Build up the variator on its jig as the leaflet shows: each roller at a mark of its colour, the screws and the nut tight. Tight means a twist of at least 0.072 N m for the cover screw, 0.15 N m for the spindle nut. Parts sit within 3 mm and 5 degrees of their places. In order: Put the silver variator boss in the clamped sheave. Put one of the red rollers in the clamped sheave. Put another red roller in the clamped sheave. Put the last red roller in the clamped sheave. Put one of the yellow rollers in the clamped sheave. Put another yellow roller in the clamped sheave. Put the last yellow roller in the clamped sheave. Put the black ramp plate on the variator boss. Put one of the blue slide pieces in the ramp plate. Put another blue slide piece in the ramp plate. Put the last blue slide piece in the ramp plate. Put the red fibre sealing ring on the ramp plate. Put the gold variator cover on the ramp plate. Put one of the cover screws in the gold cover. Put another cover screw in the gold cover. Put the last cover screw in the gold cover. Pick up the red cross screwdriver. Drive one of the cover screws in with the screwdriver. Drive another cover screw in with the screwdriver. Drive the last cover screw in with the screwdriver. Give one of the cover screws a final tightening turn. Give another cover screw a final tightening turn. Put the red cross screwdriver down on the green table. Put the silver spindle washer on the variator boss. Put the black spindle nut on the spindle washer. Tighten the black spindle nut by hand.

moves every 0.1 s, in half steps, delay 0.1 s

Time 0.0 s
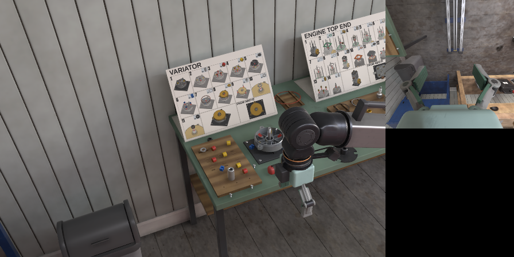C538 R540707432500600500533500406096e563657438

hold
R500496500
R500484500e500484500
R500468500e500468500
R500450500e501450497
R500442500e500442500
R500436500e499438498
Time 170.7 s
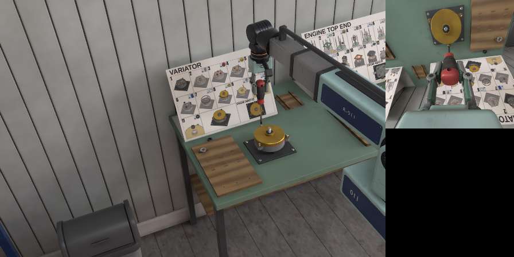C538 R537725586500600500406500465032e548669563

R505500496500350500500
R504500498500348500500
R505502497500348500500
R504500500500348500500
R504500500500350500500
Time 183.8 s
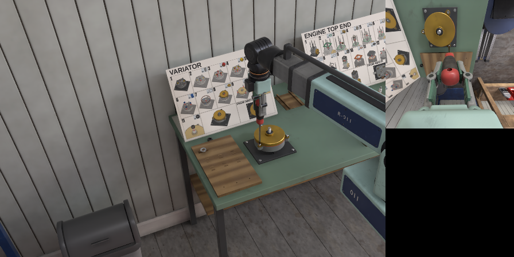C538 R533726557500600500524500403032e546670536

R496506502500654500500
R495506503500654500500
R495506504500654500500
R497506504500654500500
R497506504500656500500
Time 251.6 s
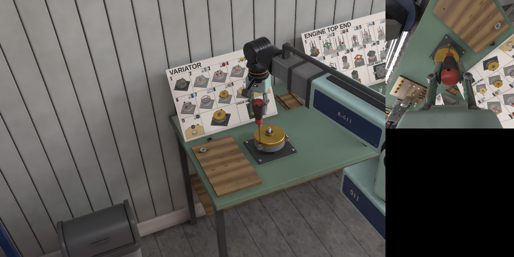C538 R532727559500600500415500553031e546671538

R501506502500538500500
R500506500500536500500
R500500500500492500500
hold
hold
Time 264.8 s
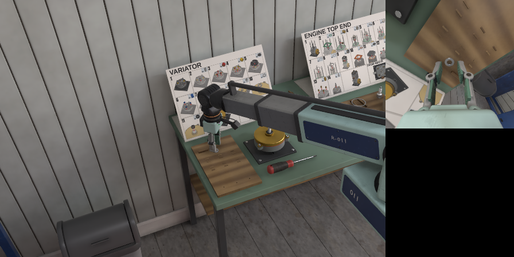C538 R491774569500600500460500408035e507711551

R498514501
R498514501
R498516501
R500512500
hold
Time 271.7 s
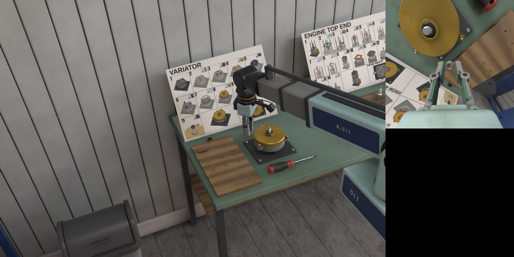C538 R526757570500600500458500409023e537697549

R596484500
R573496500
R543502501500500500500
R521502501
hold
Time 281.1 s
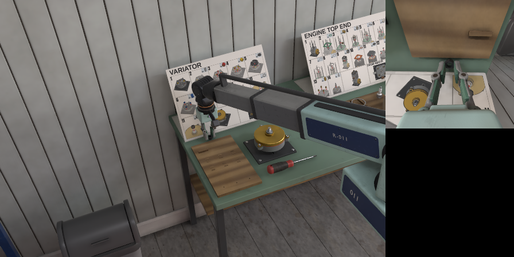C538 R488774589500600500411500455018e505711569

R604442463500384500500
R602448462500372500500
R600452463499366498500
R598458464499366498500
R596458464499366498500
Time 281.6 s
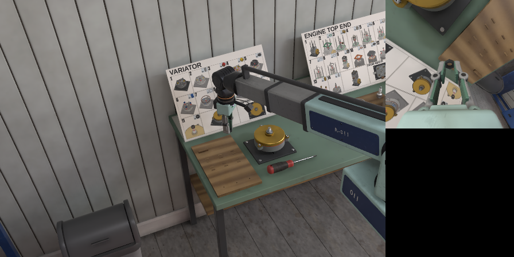C538 R507764582500600500465500406018e521702562

R597460466500366500500
R601460464500366500500
R608464461500368500500
R610470460500376500500
R596486464500400500500
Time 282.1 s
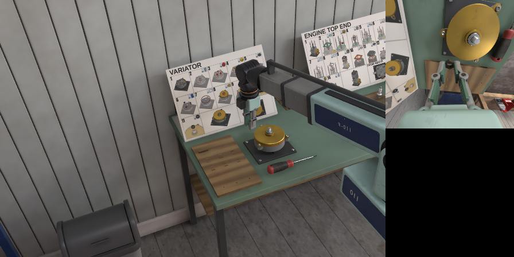C538 R528755574500600500558500418018e541694553

R575500472500430500500
R543508483501460497500
R521506492
hold
hold
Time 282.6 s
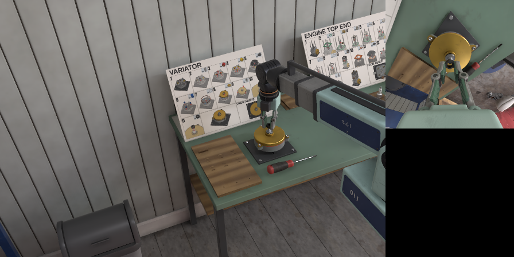C538 R543754569500600500590500456018e554693547

hold
R500502500
R500508500
R500512500
R500514500
R500514500
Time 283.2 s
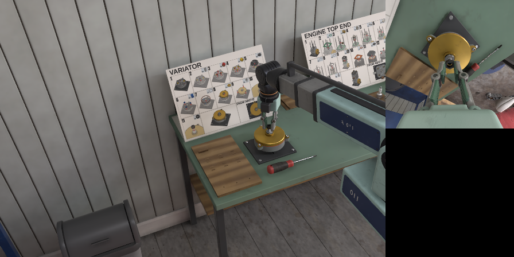C538 R543755569500600500590500457018e554694547

R500514500
R500510500
hold
hold
R498502501500548500500
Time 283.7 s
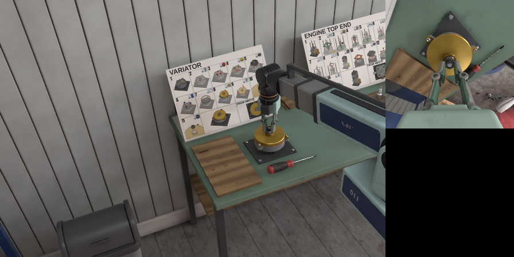C538 R543757569500600500590500457018e554696547

R497502504500596500500
R495502504500634500500
R496502506500646500500
R496502506500648500500
R499502507500648500500
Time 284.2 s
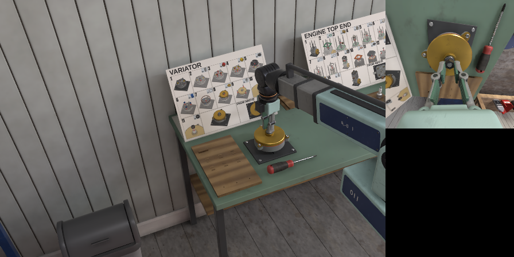C538 R542758570500600500527500404018e553696548

R501502506500648500500
R501502506500648500500
R503502505500648500500
R504502505500648500500
R506502504500648500500
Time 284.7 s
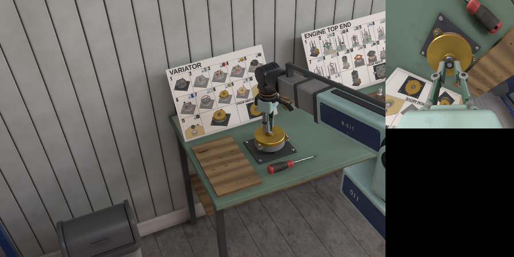C538 R542758571500600500436500423018e553696549

R505502502500648500500
R504502500500648500500
R506502499500648500500
R505502497500648500500
R505502497500648500500
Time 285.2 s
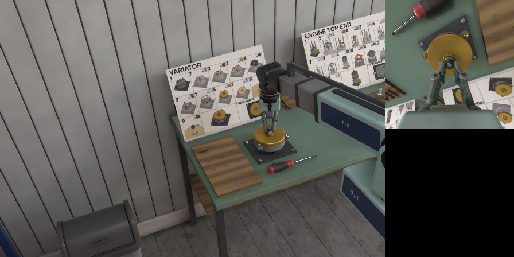C538 R544758572500600500402500519018e554696550

R505502496500648500500
R502502495500648500500
R502502495500648500500
R499502494500648500500
R499502494500648500500
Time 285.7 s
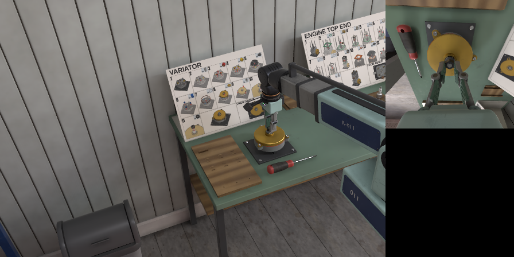C538 R545758571500600500470500595018e555696549

R497502495500648500500
R496502495500648500500
R496502495500640500500
R496502497500600500500
R497502499500554500500
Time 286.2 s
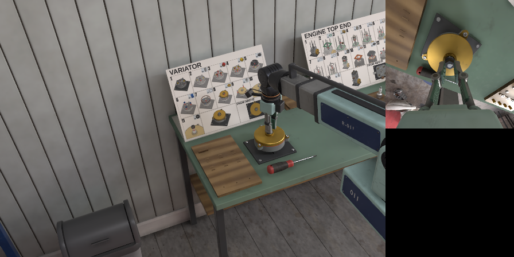C538 R544758569500600500568500573018e555696547

hold
hold
hold
R498502501500500500514
R498502501500500500510
hold
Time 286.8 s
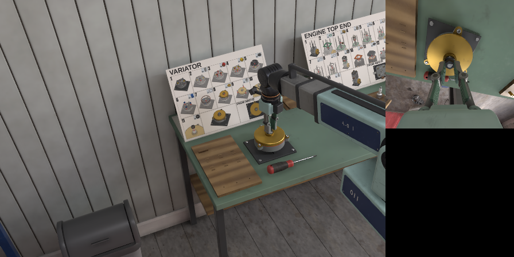C538 R544758569500600500578500562018e555696547

hold
R500500500500490500500
R497498504500450500500
R495498507500404500500
R495498507500370500500
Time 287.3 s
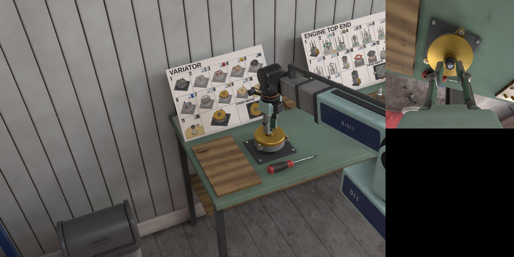C538 R544758570500600500569500573029e555697547

R497500504500356500500
R500500500500352500500
R500500500500350500500
R500500500500350500500
R500500500500350500500
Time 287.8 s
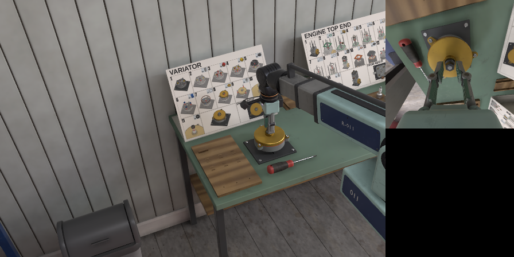C538 R543758570500600500461500592028e554696548

R500500500500350500500
R500500500500350500500
R500500500500350500500
R500500500500350500500
R500500500500350500500
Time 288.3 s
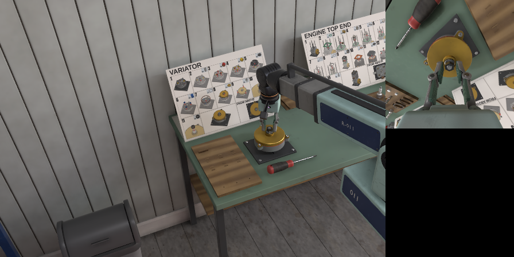C538 R543758570500600500402500519028e554696548

R500500500500350500500
R500500500500350500500
R500500500500350500500
R500500500500350500500
R500500500500350500500
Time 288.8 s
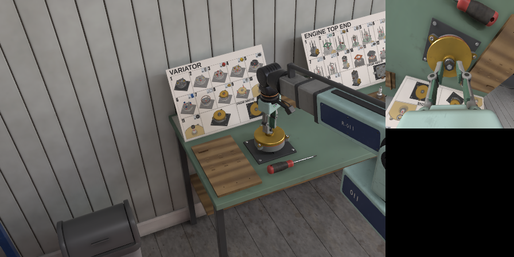C538 R543758570500600500438500422028e554696548

R500500500500350500500
R500500500500350500500
R500500500500350500500
R500500500500350500500
R500500500500350500500
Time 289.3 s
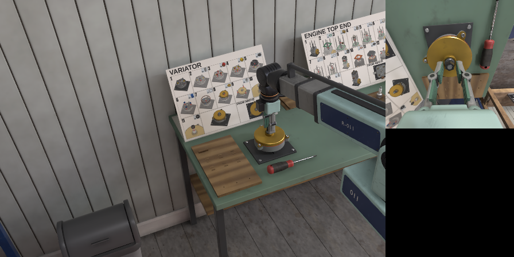C538 R543758570500600500541500409028e554696548

R500500500500358500500
R500500500500398500500
R500500500500444500500
hold
hold
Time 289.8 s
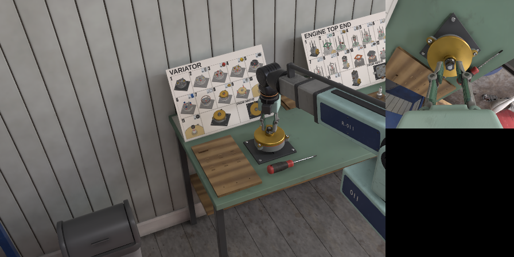C538 R543758570500600500593500463028e554696548

hold
hold
R500500500500500500481
hold
hold
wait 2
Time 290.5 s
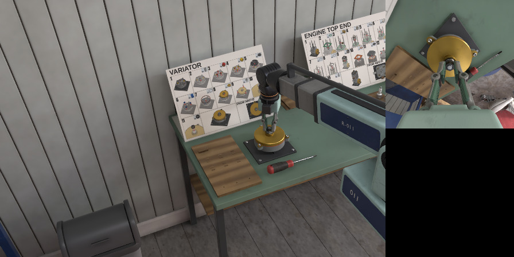C538 R543758570500600499593499464018e554696548

hold
R500500500501526502500
R498500501500574500500
R498500501500618500500
R498500501500642500500
R500500500500648500500
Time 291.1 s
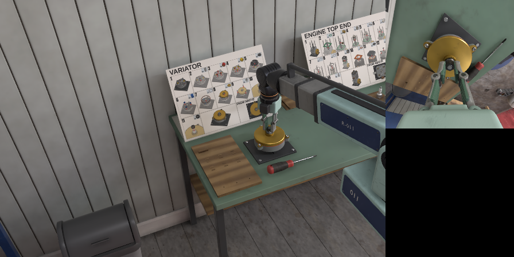C538 R543758570500600500577500436018e554697548

R500500500500650500500
R500500500500650500500
R500500500500650500500
R500500500500650500500
R500500500500650500500
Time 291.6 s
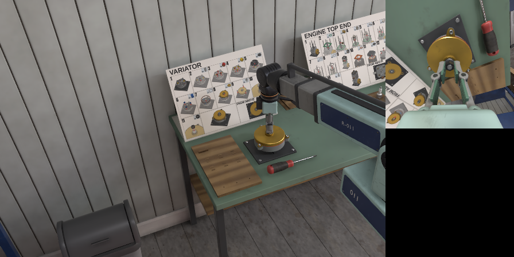C538 R543758570500600500479500402018e554697548

R500500500500650500500
R500500500500650500500
R500500500500650500500
R500500500500650500500
R500500500500650500500
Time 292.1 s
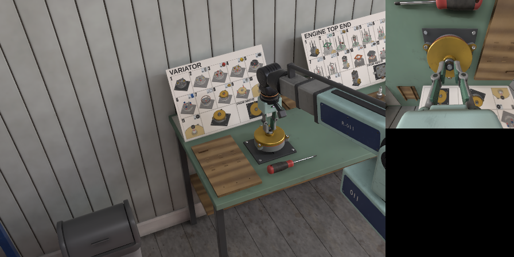C538 R543758570500600500401500484018e554697548

R500500500500650500500
R497500499500650500500
R497500499500650500500
R497500499500650500500
R498500501498650501500
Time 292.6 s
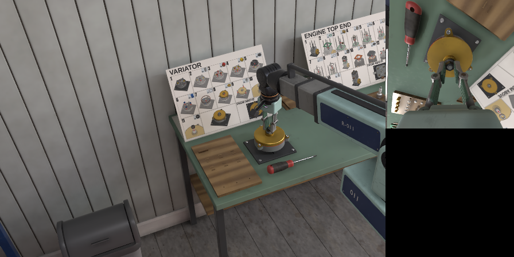C538 R544758570500600500432500573018e554697548

R498500501500650500500
R498500501500650500500
R498500501500650500500
R498500501500650500500
R498500501500624500500
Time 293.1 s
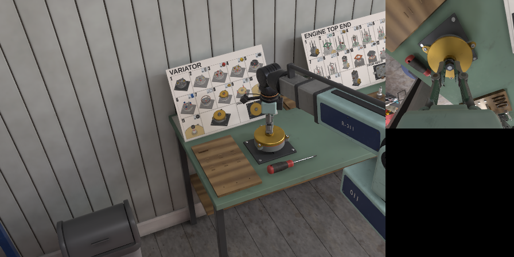C538 R544758570500600500543500590018e554697548

R498500501500578500500
hold
hold
hold
hold
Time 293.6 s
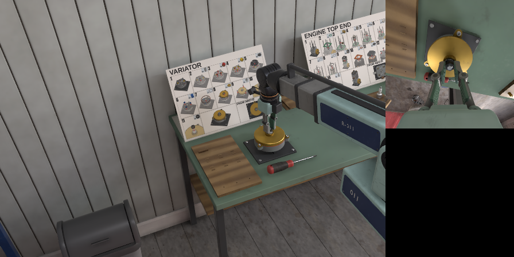C538 R544758570500600500578500562018e554697548

R498500501500500500515
R498500501500500500510
hold
hold
R500500500500472500500
R500500500500426500500
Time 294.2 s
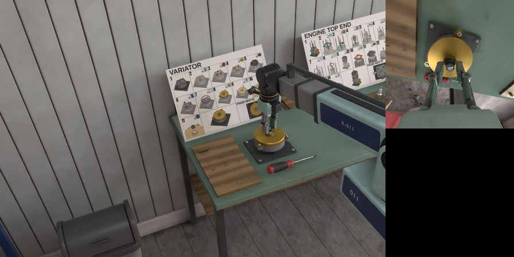C538 R543758570500600500578500562028e554697548

R500500500500384500500
R500500500500360500500
R500500500500352500500
R500500500500350500500
R500500500500350500500
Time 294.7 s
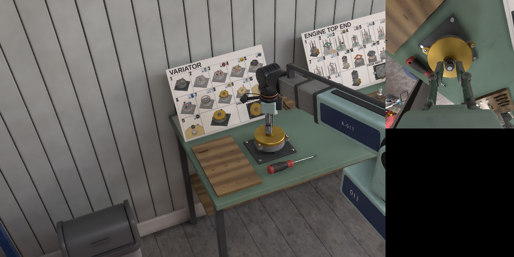C538 R543758570500600500515500599028e554697548

R500500500498350501500
R500500500498350501500
R500500500498350501500
R500500500500350500500
R500500500500350500500
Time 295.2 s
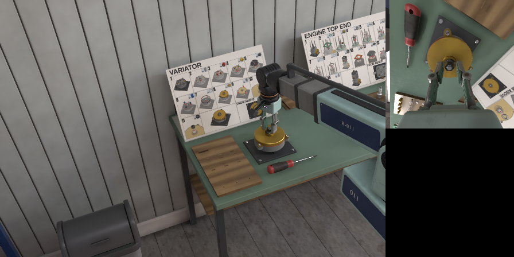C538 R543758570500600500413500550028e554697548

R500500500500350500500
R500500500500350500500
R500500500500350500500
R500500500500350500500
R500500500500350500500
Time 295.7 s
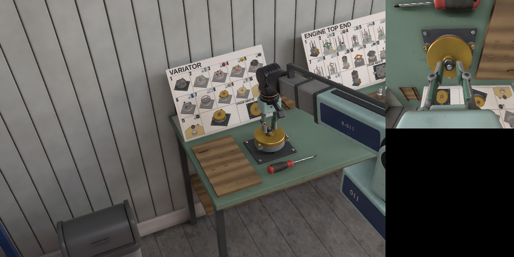C538 R543758570500600500411500455028e554697548

R500500500500350500500
R500500500500350500500
R500500500500350500500
R500500500500350500500
R500500500500350500500
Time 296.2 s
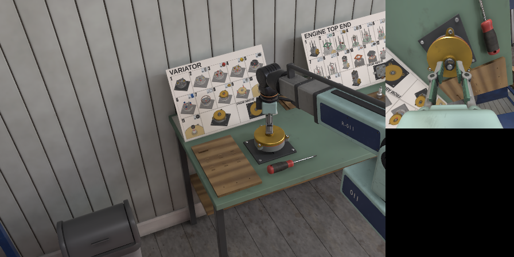C538 R543758570500600500498500400028e554697548

R500500500500350500500
R500500500500350500500
R500500500500376500500
R500500500500424500500
hold
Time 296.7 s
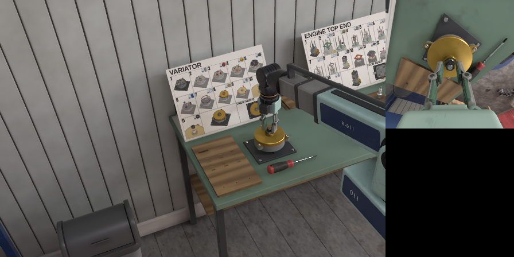C538 R543758570500600500587500450028e554697548

R500500500500492500500
hold
hold
R500500500500500500481
hold
hold
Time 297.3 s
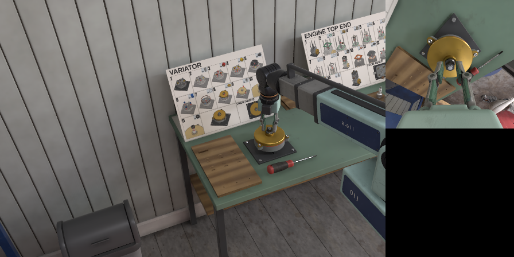C538 R543758570500600500593500463028e554697548

hold
hold
hold
R498500501500508500500
R500500500500548500500
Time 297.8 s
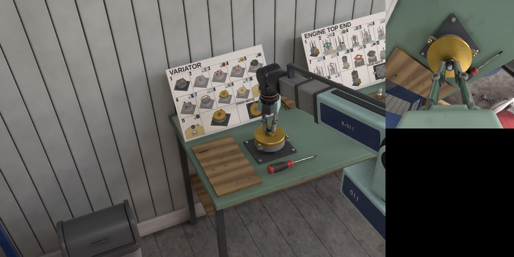C538 R543758570500600500593500463018e554697548

R500500500500596500500
R500500500501632502500
R500500500500646500500
R500500500500648500500
R500500500500650500500
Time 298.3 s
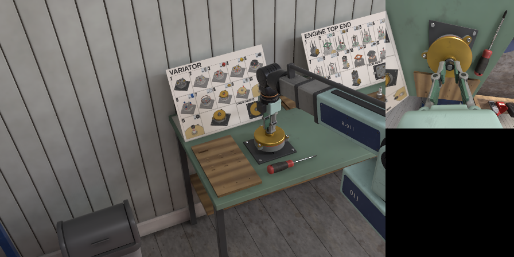C538 R543758570500600500543500410018e554697548

R500500500500650500500
R500500500500650500500
R500500500500650500500
R500500500500650500500
R500500500500650500500
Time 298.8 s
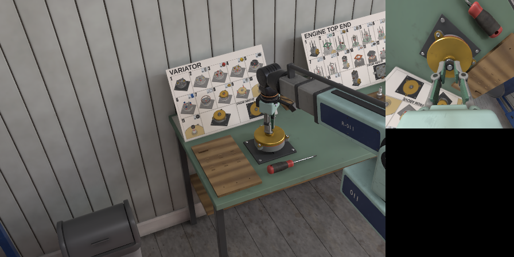C538 R543758570500600500440500420018e554697548

R500500500500650500500
R500500500500650500500
R500500500500650500500
R500500500500650500500
R500500500500650500500
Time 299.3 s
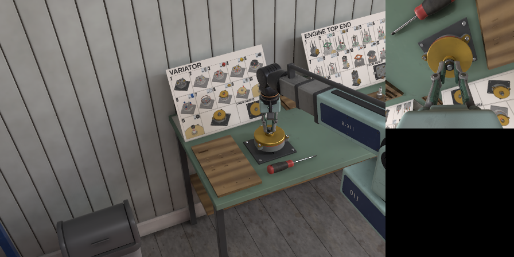C538 R543758570500600500401500516018e554697548

R500500500500650500500
R498500501500650500500
R498500501500650500500
R498500501500650500500
R498500501500650500500
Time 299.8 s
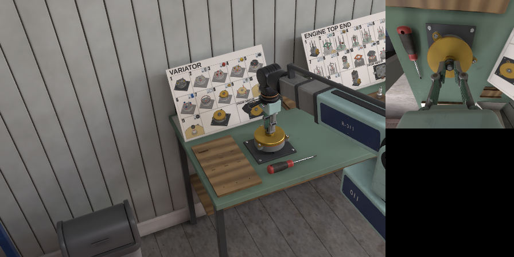C538 R544759570500600500469500595018e554697548

R498500501500650500500
R498500501500650500500
R498500501500642500500
R498500501500602500500
hold
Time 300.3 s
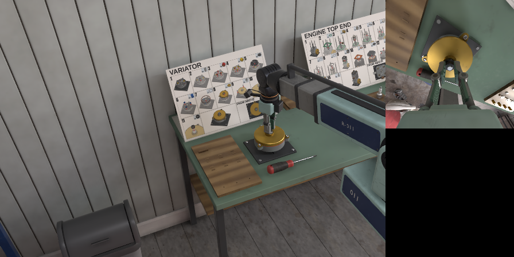C538 R544759570500600500568500573018e554697548

R498500501500518500500
hold
hold
hold
R498500501500500500514
R498500501500500500510
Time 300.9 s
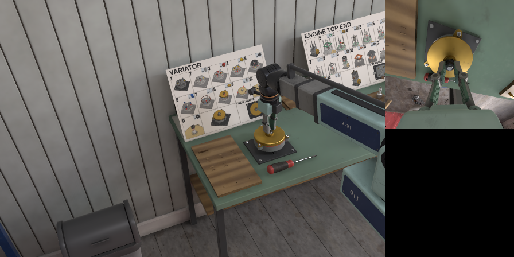C538 R543759570500600500578500562018e554697548

hold
hold
R502500499500472500500
R502500499500426500500
R500500500500384500500
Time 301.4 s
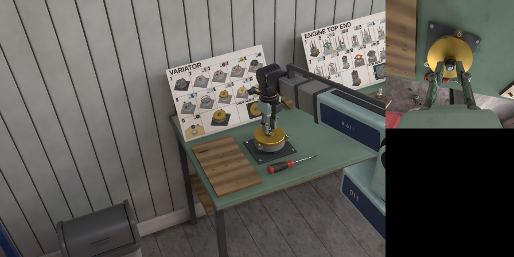C538 R543759570500600500577500564028e554697548

R500500500500360500500
R500500500500352500500
R500500500500350500500
R500500500500350500500
R500500500500350500500
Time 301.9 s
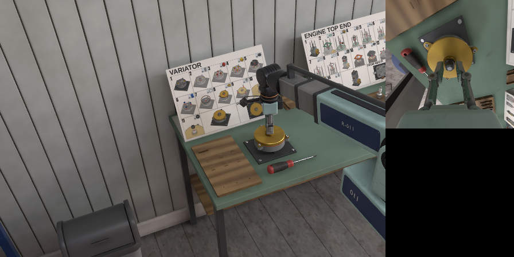C538 R543759570500600500493500600028e554697548

R500500500500350500500
R500500500500350500500
R500500500500350500500
R500500500500350500500
R500500500500350500500
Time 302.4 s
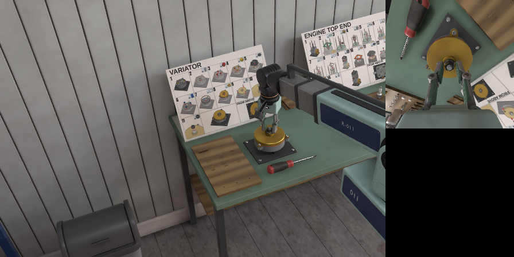C538 R543759570500600500408500540028e554697548

R500500500500350500500
R500500500500350500500
R500500500500350500500
R500500500500350500500
R500500500500350500500
